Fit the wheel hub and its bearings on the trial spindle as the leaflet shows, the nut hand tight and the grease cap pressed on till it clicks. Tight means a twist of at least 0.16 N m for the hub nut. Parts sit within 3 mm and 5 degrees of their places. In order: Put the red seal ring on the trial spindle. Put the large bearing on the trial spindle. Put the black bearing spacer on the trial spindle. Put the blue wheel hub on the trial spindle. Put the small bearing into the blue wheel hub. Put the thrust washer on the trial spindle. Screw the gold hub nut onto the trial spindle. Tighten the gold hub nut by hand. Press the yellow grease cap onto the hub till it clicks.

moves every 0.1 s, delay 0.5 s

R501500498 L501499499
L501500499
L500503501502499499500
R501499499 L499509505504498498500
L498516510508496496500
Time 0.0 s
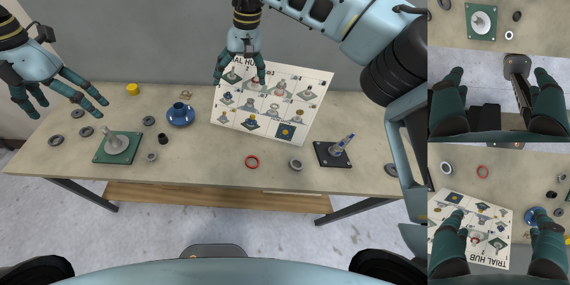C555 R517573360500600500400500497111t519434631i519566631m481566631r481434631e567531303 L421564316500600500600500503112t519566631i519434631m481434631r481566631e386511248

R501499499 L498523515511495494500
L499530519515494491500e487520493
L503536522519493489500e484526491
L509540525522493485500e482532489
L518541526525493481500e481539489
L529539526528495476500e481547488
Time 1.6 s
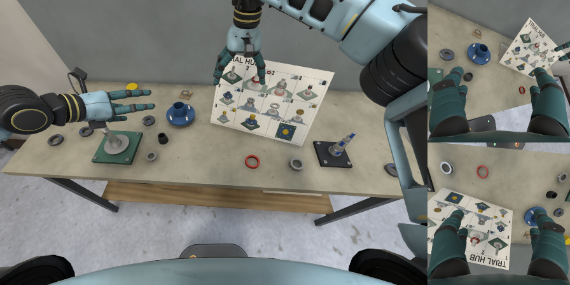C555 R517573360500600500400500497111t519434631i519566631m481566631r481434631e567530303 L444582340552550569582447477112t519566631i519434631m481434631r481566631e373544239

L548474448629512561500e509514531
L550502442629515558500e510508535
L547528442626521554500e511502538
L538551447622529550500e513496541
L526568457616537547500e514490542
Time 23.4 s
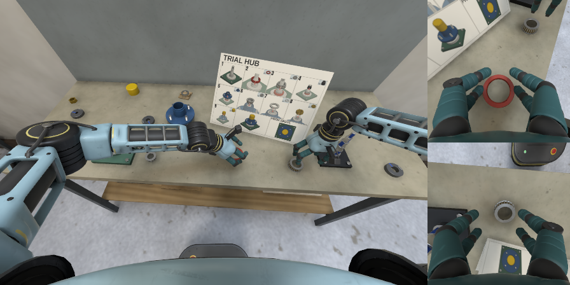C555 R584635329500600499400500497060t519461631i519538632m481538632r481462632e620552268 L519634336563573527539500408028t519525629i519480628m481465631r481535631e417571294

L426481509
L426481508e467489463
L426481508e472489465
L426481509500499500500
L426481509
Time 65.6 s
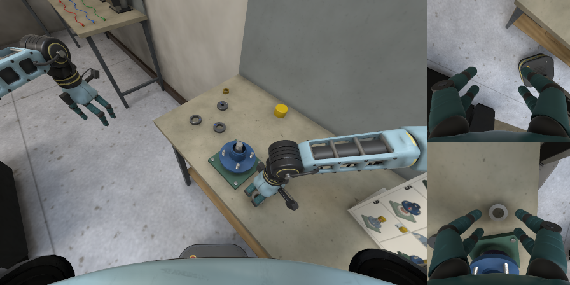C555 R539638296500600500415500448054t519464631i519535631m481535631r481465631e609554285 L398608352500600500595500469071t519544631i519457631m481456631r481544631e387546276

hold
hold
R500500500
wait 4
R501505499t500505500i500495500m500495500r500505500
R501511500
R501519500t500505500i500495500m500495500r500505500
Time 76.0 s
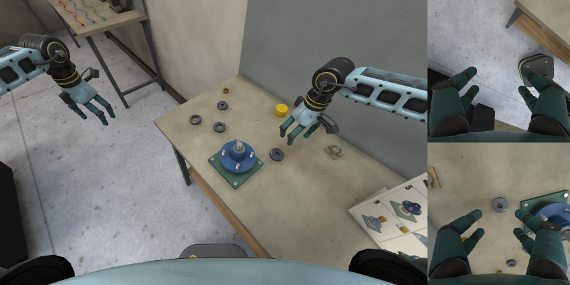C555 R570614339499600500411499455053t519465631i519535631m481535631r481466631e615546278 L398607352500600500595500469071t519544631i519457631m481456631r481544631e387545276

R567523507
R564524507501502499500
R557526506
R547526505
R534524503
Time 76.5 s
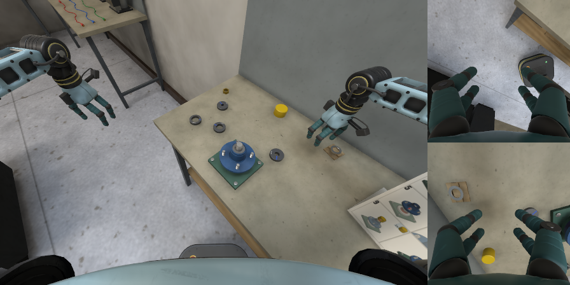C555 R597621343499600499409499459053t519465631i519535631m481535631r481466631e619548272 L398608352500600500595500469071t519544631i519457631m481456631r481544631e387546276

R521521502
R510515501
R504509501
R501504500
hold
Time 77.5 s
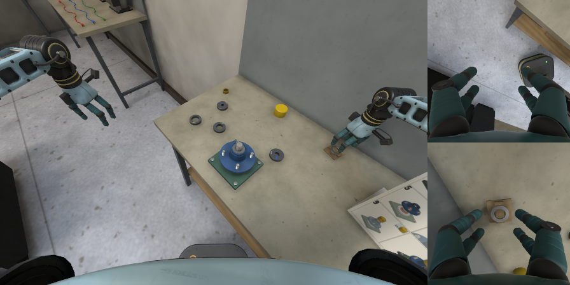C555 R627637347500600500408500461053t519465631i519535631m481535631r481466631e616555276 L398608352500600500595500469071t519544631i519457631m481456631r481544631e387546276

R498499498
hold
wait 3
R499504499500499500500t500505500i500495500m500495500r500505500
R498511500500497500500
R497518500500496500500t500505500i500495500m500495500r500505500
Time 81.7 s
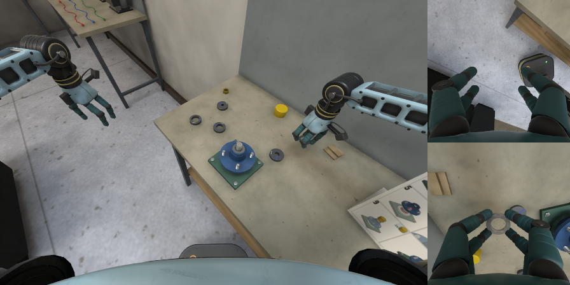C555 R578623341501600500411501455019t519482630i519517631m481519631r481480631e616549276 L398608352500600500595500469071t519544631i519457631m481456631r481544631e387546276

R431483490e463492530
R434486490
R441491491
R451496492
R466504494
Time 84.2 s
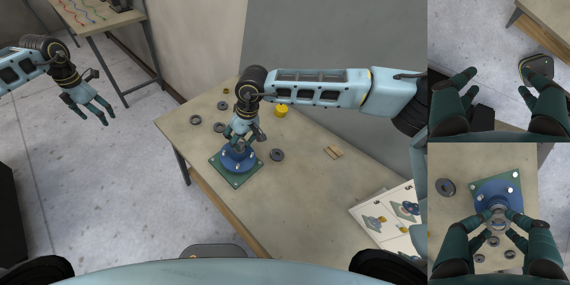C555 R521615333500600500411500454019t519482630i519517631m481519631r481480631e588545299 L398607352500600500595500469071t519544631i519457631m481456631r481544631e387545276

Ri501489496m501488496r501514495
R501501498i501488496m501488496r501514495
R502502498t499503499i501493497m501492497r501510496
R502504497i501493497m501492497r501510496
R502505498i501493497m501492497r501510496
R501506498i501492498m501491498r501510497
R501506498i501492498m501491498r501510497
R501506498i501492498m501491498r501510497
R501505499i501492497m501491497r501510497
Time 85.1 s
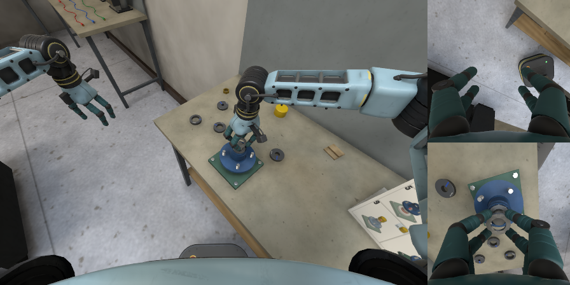C555 R521616332500600500411500454020t519482630i519518631m481519631r481480631e589545299 L398607352500600500595500469071t519544631i519457631m481456631r481544631e387545276

R501505499i501492497m501491497r501510497
R501505499i501492497m501491497r501510497
R501505499i501492498m501491497r501510497
R500505499i501492498m501491497r501510497
Ri501492498m501491497r501510497
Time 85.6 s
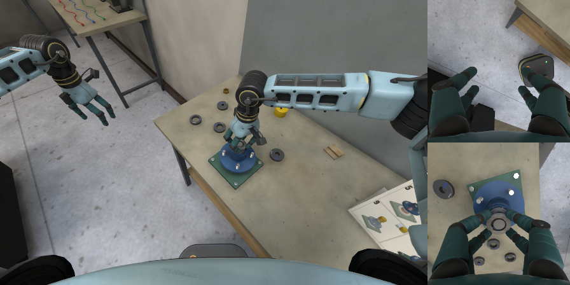C555 R521619332500600500411500454020t519482630i519518631m481520631r481480630e589546299 L398607352500600500595500469071t519544631i519457631m481456631r481544631e387545276

Ri501492497m501491497r501510497
Ri501492497m501491497r501510497
Ri501492497m501491497r501510497
Ri501492498m501491497r501510497
Ri501492498m501491497r501510497
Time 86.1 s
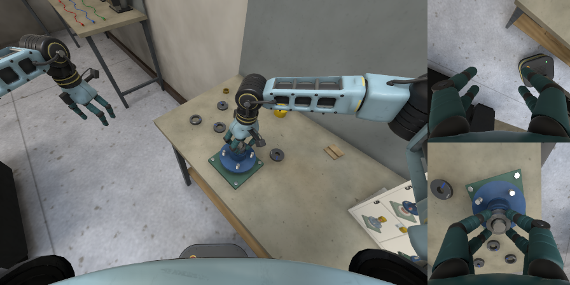C555 R521621332500600500411500454020t519482631i519518631m481519631r481480630e588547300 L398607352500600500595500469071t519544631i519457631m481456631r481544631e387545276

Rt499503499i501494498m501493498r501507498
Rt500501499i500498499m500498499r500503499
Rt500499500i500501500m500501500r500499500
Rt500497500i500503500m500503500r500497500
Rt500495500i500505500m500505500r500495500
Rt500492500i500508500m500507500r500493500
Ri500506500m500505500r500495500
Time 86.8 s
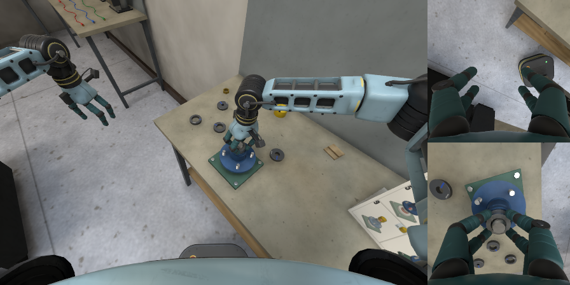C555 R521621332500600500411500454021t519481631i519518631m481520631r481480631e588547300 L398607352500600500595500469071t519544631i519457631m481456631r481544631e387545276

Rt500497501r500498501
hold
R501498499
R501495499
R501488499
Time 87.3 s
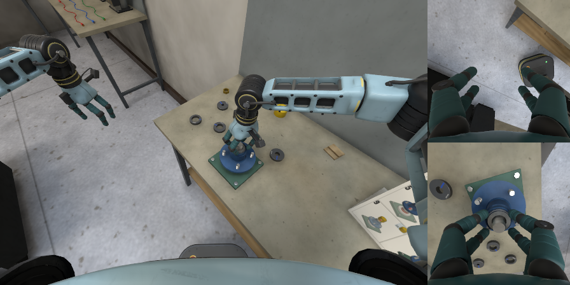C555 R521621332500600500411500454034t519475630i519525631m481526631r481474631e588547300 L398607352500600500595500469071t519544631i519457631m481456631r481544631e387545276

R501481499
R501474499
R501470499
R501474499
R501479499
hold
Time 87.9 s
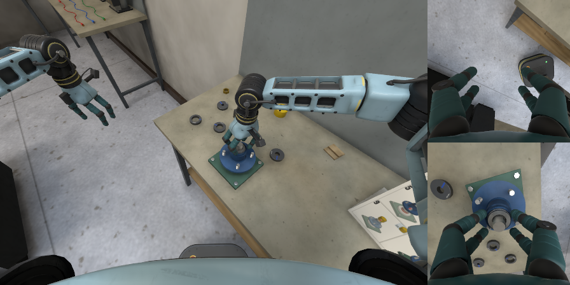C555 R521620332500600500411500454038t519473631i519527631m481528631r481473632e588546300 L398607352500600500595500469071t519544631i519457631m481456631r481544631e387545276

hold
R501497499
hold
hold
hold
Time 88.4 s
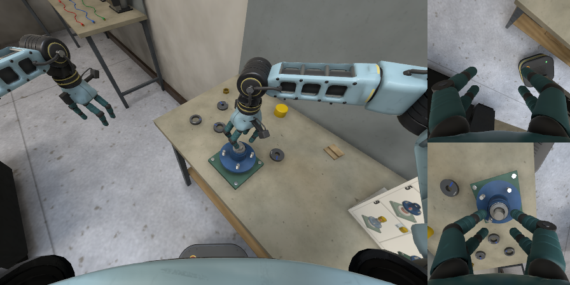C555 R521610332500600500411500454038t519473631i519527631m481528631r481473632e589543299 L398607352500600500595500469071t519544631i519457631m481456631r481544631e387545276

hold
B500501497
B500504492
B499508486
B499511480
B499513475
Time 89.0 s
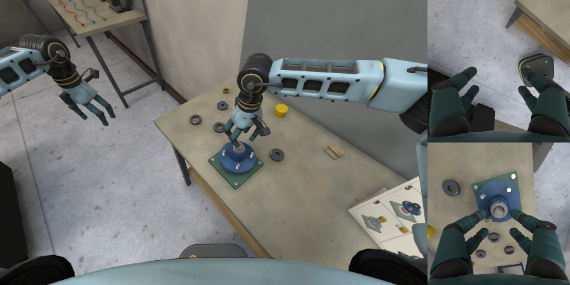C555 R521608332500600500411500454038t519473631i519527631m481528631r481473632e589542299 L398607352500600500595500469071t519544631i519457631m481456631r481544631e387545276

B500516469
R501500499 B499519463
B499522457
B499524452
B499527447
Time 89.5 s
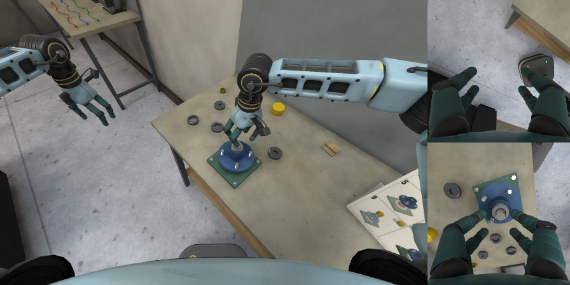C555 R521609332500600500411500454038t519473631i519527631m481528631r481473632e589542299 L398607352500600500595500469071t519544631i519457631m481456631r481544631e387545276

B499529443
B499532439
B500534434
B500536430
B500538426
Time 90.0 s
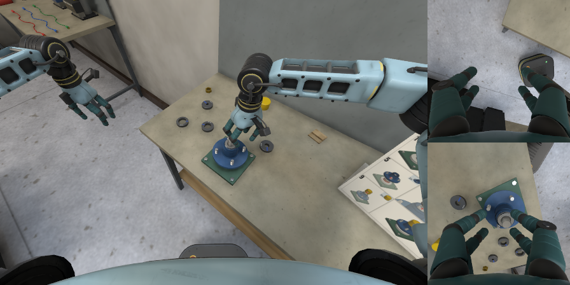C555 R521609332500600500411500454038t519473631i519527631m481528631r481473632e589542299 L398607352500600500595500469071t519544631i519457631m481456631r481544631e387545276

B499540423
B499541420
B500542418
B500543416
B500544414
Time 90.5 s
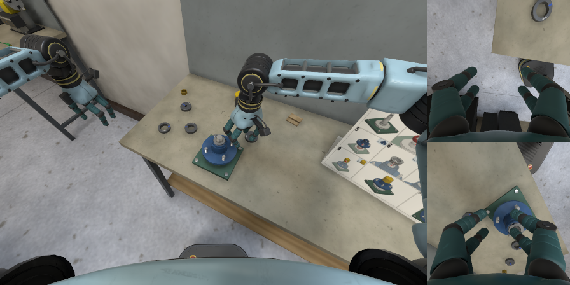C555 R521609332500600500411500454038t519473631i519527631m481528631r481473632e589542299 L398607352500600500595500469071t519544631i519457631m481456631r481544631e387545276

B500545412
B500546411
B500546410
B500546410
B500546410
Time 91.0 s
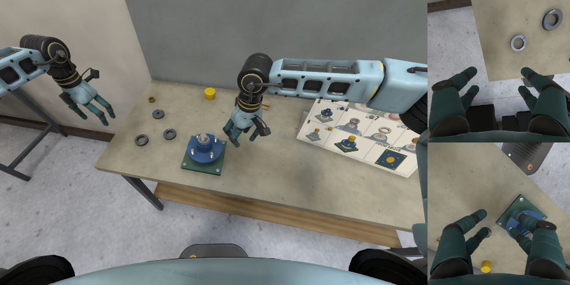C555 R521609332500600500411500454038t519473631i519527631m481528631r481473632e589542299 L398607352500600500595500469071t519544631i519457631m481456631r481544631e387546276

B500546411
B500546412
B500545413
B500544415
B500542417
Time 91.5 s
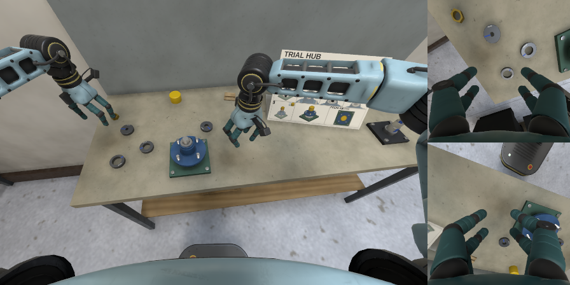C555 R521609332500600500411500454038t519473631i519527631m481528631r481473632e589542299 L398607352500600500595500469071t519544631i519457631m481456631r481544631e388546276

B500541420
B500540422
B500538426
B500536429
B499534433
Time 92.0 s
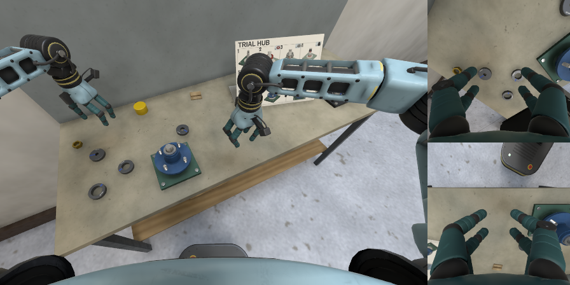C555 R521609332500600500411500454038t519473631i519527631m481528631r481473632e590542299 L398607352500600500595500469071t519544631i519457631m481456631r481544631e388546276

B499533437
B499530442
B499528446
B499525451
B499522456
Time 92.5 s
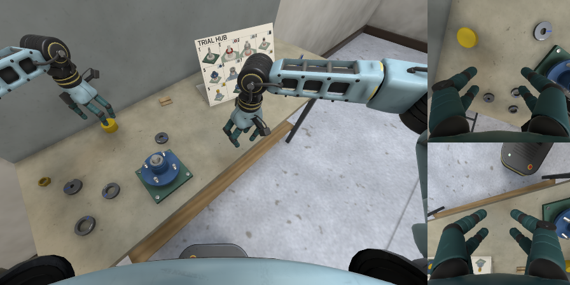C555 R521609332500600500411500454038t519473631i519527631m481528631r481473632e590542299 L398607352500600500595500469071t519544631i519457631m481456631r481544631e388545276

B499519462
B499517468
B500514473
B500511479
B500508485
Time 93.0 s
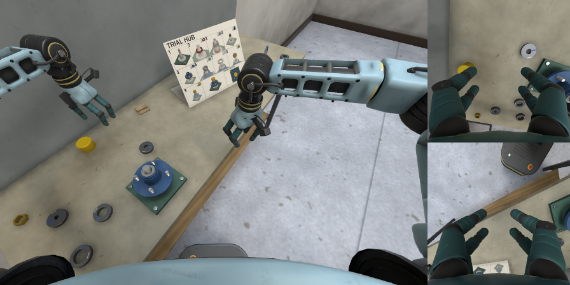C555 R521609332500600500411500454038t519473631i519527631m481528631r481473632e590542299 L398607352500600500595500469071t519544631i519457631m481456631r481544631e388545276

B499505491
hold
hold
hold
hold
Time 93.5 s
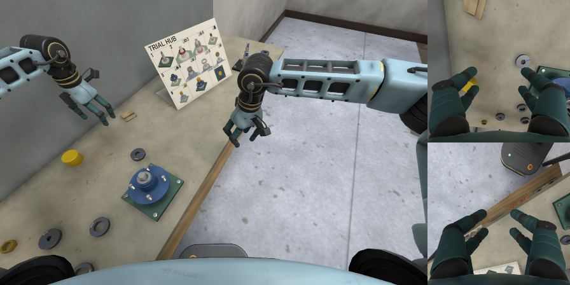C555 R521609332500600500411500454038t519473631i519527631m481528631r481473632e590542299 L398607352500600500595500469071t519544631i519457631m481456631r481544631e388545276

L500500498t500499500i500501500m500501500r500499500
L498501494500497500500t500488500i500512500m500512500r500488500
L494502487500493500500
L488505475500485500500t500488500i500511500m500512500r500488500
L481509464500478500500t500498500i500503500m500503500r500497500
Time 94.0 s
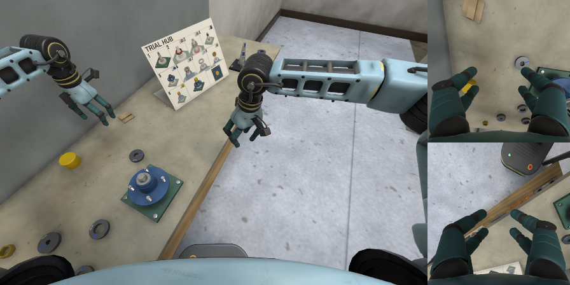C555 R521609332500600500411500454038t519473631i519527631m481528631r481473632e589542299 L398607352500600500595500469071t519544631i519457631m481456631r481544631e387545276

L474513452500471500500t500494499i500509499m500509499r500491499
L469515444500466500500t500498500i500503500m500503500r500497500
L467517438499463500500t500494499i500509498m500509498r500491498
L466517436499462500500t500500501i500499500m500499500r500500501
L466518435499461499500t500501500m500499500r500501500
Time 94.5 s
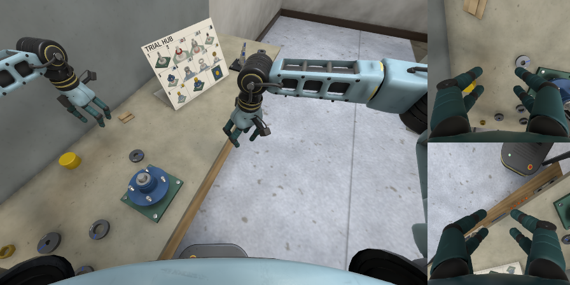C555 R521609332500600500411500454038t519473631i519527631m481528631r481473632e589542298 L396608349500600500597500475050t519533631i519467631m481466631r481534631e385546273

L466518436499461499500
L466518435499460500500
L465518436499461500500
L465518435499461500500e503506442
L465517436499461500500e506505445
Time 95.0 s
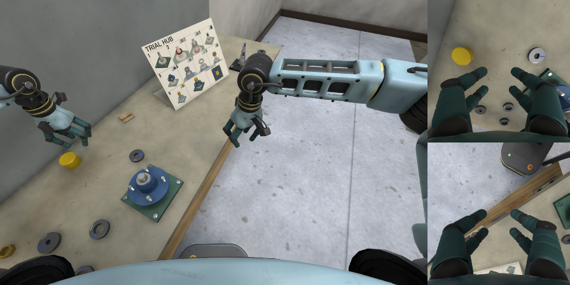C555 R521609332500600500411500454038t519473631i519527631m481528631r481473632e590542299 L385614328500600501598500519037t519527631i519474630m481474630r481526630e375549252

L466517436499461500500e510507445
L466517436499461500500
L466518436499461500500
L466518436499461500500
L466518436499461500500e517503461
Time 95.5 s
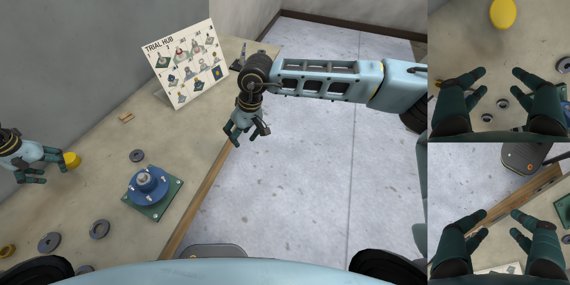C555 R521609332500600500411500454038t519473631i519527631m481528631r481473632e590542299 L371622303500600501575499566042t519529631i519471631m481471631r481529631e373551228

L467517437500462500500
L469517442500465500500
L474517449500470501500
L480516462499477501500
L487514474499484501500
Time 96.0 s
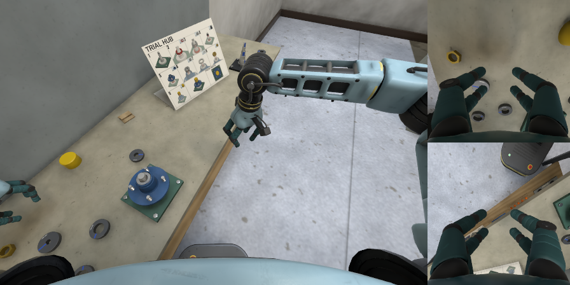C555 R521609333500600500411500454038t519473631i519527631m481528631r481473632e590542299 L358629278501600500530499595042t519529631i519471631m481471631r481529631e378553207

L493510485
L497507492
hold
hold
L501500499
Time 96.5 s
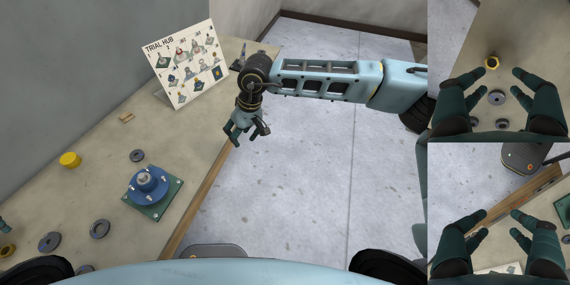C555 R521609333500600500411500454038t519473631i519527631m481528631r481473632e590542300 L346636257501600501485499599042t519529631i519471631m481471631r481529631e384553196

hold
hold
hold
L501504500500496500500t500495500i500505500m500504500r500495500e499505502
L501510500500493500500
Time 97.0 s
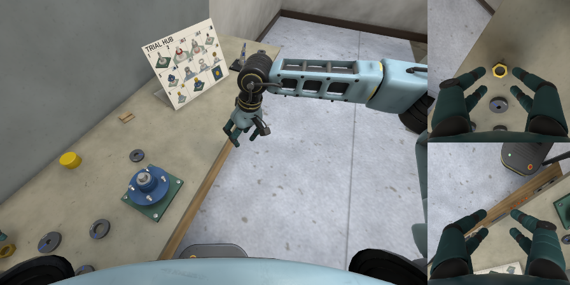C555 R521609333500600500411500454038t519473631i519527631m481528631r481473632e590542299 L344639253500600500478500597042t519529631i519471631m481471631r481529631e385554196

L500517501500490500500i500505500m500504500
L500521501500489500500t500495500i500505500m500504500r500496500
L501522501500490500500i500505500m500504500r500496500
L501520500500492500500t500496500i500505500m500504500r500496500
L501515500501494501500t500496500i500505500m500504500r500496500
L501509499t500496500i500505500m500504500r500496500
L501504499t500496500i500505500m500504500r500496500
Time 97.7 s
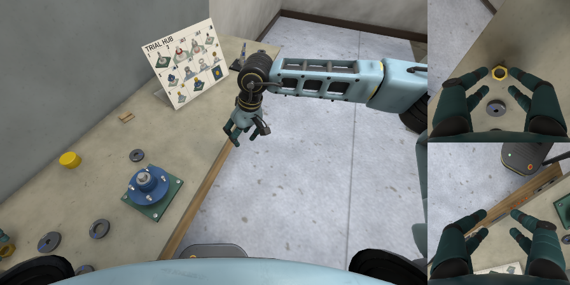C555 R521608333500600500411500454038t519473631i519527631m481528631r481473632e589542299 L344643254501600500471500596033t519525631i519476631m481475631r481525631e384555197

L501501499500500500500t500496500i500505500m500504500r500496500
Lt500496500i500505500m500504500r500496500
Lt500496500i500505500m500504500r500496500
Lt500496500i500505500m500499500r500496500
Lt500498500i500505500r500496500
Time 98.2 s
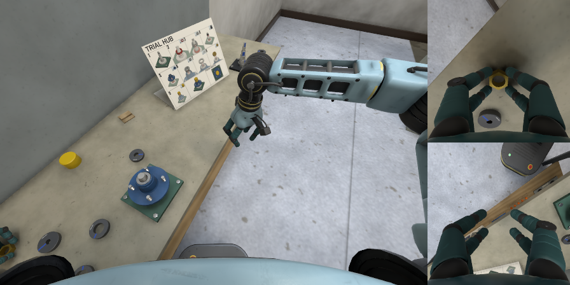C555 R521608333500600500411500454038t519473631i519527631m481528631r481473632e590542299 L344649254500600500462500592019t519518631i519483631m481481631r481519631e382556200

Lt500501500i500506499r500495500
Li500507499r500499500
L501499499i500507499
L501495499t500497499i500506497m500503499r500495498e502501497
L502489500500499500500t500493498i500510495m500509498r500488496e503500495
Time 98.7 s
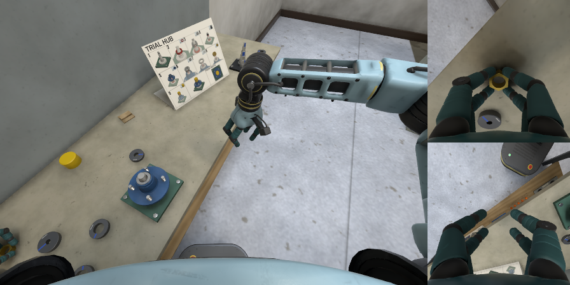C555 R521608333500600500411500454038t519473631i519527631m481528631r481473632e590542299 L344650254500600500462500592009t519513631i519488632m481484631r481515631e382556200

L508481503500497500500t500490496i500515492m500514495r500483493e504498493
L517475507500493500500t500491496i500516492r500483493e506494489
L530471512500488500500t500492497i500517492e506493489
L542470518500483500500i500515492e506493489
L552471523500479500500i500515493m500510496e504494493
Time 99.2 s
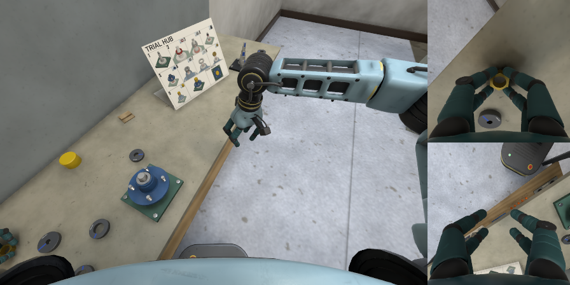C555 R521608333500600500411500454038t519473631i519527631m481528631r481473632e590542299 L344649254500600500462500592007t519513631i519490632m481484630r481515632e382556200

L559474526500477500500e502496496
L562475528500475499500e499499501
L564476528500474499500e496502506
L565476528500474499500e493503511
L565476528500474499500e490504517
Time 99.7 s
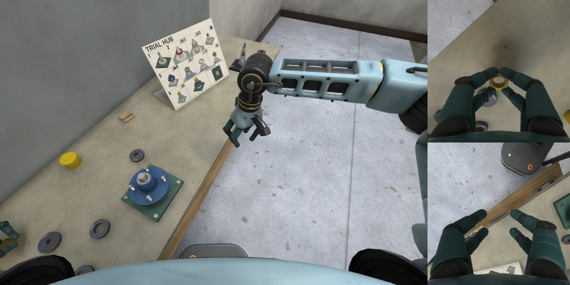C555 R521609333500600500411500454038t519473631i519527631m481528631r481473632e590542299 L353640259500600500450500586002t519510630i519491631m481488630r481512631e385555196

L565476528500474499500e487505524
L565476528500474499500
L565476528500474499500
L565476528500474499500
L565476528500474499500
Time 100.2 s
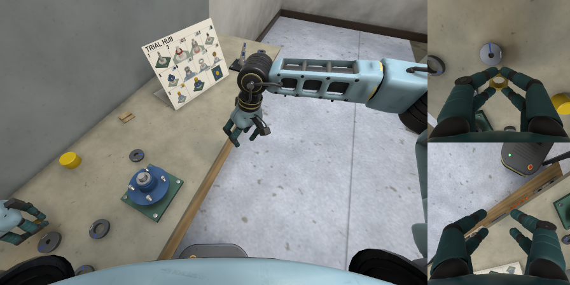C555 R521608333500600500411500454038t519473631i519527631m481528631r481473632e589542299 L377630270499600500424499565002t519509630i519491631m481488630r481512631e385554196

L565476528500474499500
L565476528500475499500
L566476528500475499500
L566476528500478499500
L565476528500481499500
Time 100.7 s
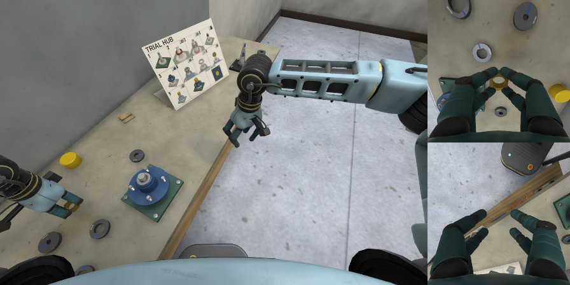C555 R521609333500600500411500454038t519473631i519527631m481528631r481473632e589542299 L401621282499600500406499534002t519509630i519491631m481488630r481512631e378555208

L561479526500486499500
L554483522500491499500e521480568
L542491517
L530498511501498499500
L518506506
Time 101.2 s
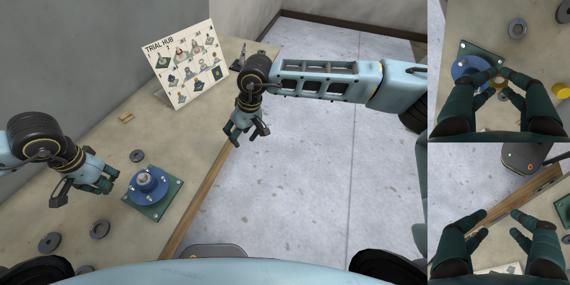C555 R521609332500600500411500454038t519473631i519527631m481528631r481473632e589542299 L426612293499600500400499502002t519509630i519491631m481488630r481512631e373551236

L509511502
L503513501
L501512500
L501510500
L501507499
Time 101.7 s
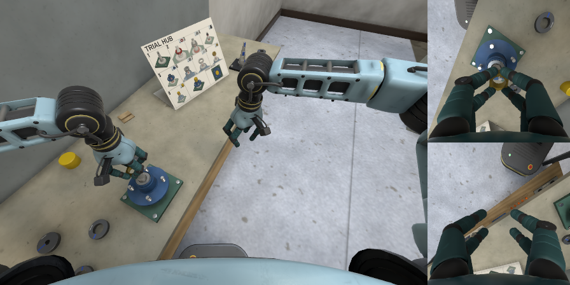C555 R521608332500600500411500454038t519473631i519527631m481528631r481473632e589542299 L443607301500600500400500491002t519509630i519491631m481488630r481512631e378543261

hold
hold
hold
Lt499494498i501515493m501510496r501484493
hold
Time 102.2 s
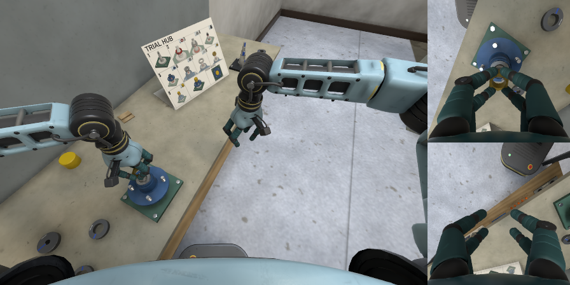C555 R521608332500600500411500454038t519473631i519527631m481528631r481473632e589542299 L445612302500600500400500491002t519509630i519491631m481488630r481512631e380544264

hold
L500500498500497500500
L499501497500492500500
L498503497500490500500
L498505497500490500500
L499506498
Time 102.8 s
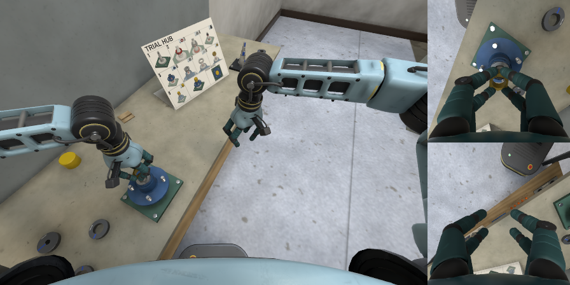C555 R521608332500600500411500454038t519473631i519527631m481528631r481473632e589542299 L445613302500600500400500491002t519510630i519491631m481488630r481512631e380544264

L500506498
L501506499
L501506499
L501506499
L500506499
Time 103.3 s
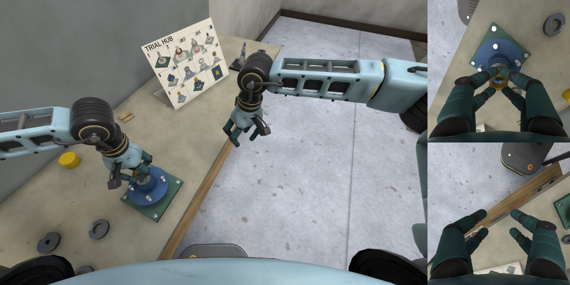C555 R521608332500600500411500454038t519473631i519527631m481528631r481473632e589542299 L444613302500600500401500483002t519510630i519491631m481488630r481512631e379545263

L500506499
L500506499
hold
hold
hold
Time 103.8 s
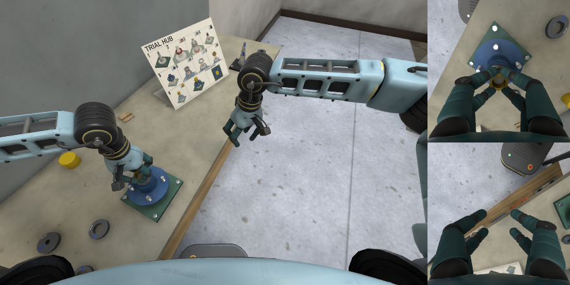C555 R521608332500600500411500454038t519473631i519527631m481528631r481473632e589542299 L444616302500600500402500480002t519510630i519491631m481488630r481512631e379546263

L500500499500507500500i501516492m501511495r501483492
L500500499500517500500t499493497i501517492m501512495r501483492
L500500499500531500500i501517492m501512495r501483492
L500500499500544500500i501517492m501512495r501483492e500497501
L500500499500557500500i501517492m501512495r501483492
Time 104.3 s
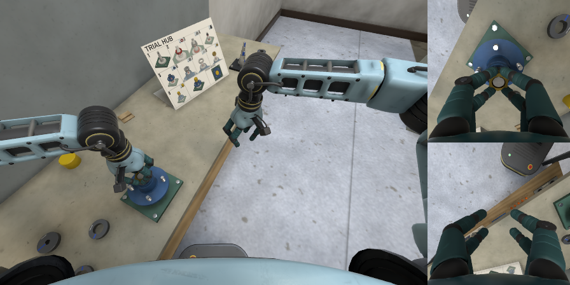C555 R521608332500600500411500454038t519473631i519527631m481528631r481473632e589542299 L444618302500600500402500480002t519509630i519491631m481488630r481512631e379547264

L500500499500566500500i501517492m501512495r501483492
L500500499500572501500i501517492m501512495r501483492
L500500499500574501500i501517492m501512495r501483492e502497503
L500500499500575501500i501517492m501512495r501483492
L500500499500576500500i501517492m501512495r501483492
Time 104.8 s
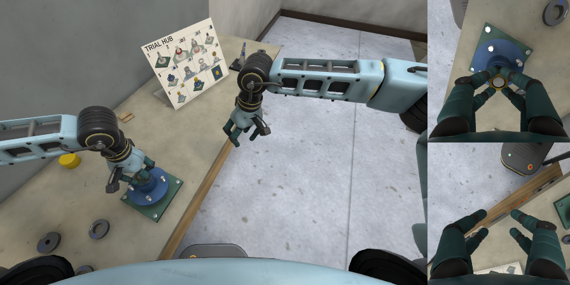C555 R521608332500600500411500454038t519473631i519527631m481528631r481473632e589542299 L444618302500600500400500507002t519509630i519491631m481488629r481512631e379547263

L500500499500576500500i501517492m501511495r501483492
L500500499500576500500i501517492m501511495r501483492e500496501
L501500499501575500500i501517492m501511495r501483492
L501500499501575500500i501517492m501511496r501483492
L501500499501575500500i501517492m501511496r501482492
